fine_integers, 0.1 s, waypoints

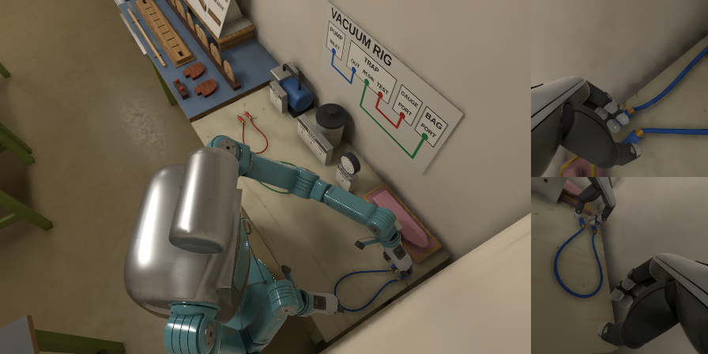R 396 -126 103, 7 0 -100, 100 0 7, 34, tips 15 23 124, 21 71 125, 4 71 125. L 634 31 36, 8 7 -99, -70 71 -1, 29, tips 15 -25 125, 21 -69 126, 4 -69 125. Base. Camera 301 -294 1179, -9 49 -87, 100 7 -6
39640,-12600,10252,21861,21817,777,3360,1471,2253,12420,2104,7087,12546,417,7140,12547,63370,3052,3636,-11534,28129,544,2881,1501,-2500,12470,2119,-6904,12561,426,-6857,12536,0,0,0

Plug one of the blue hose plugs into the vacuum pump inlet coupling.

39638,-12599,10254,21791,21749,921,3360,1516,2212,12355,2101,7109,12549,419,7093,12512,63365,3061,3447,-11527,28126,549,2899,1470,-2538,12432,2131,-6903,12589,429,-6865,12532,-55,-22,4
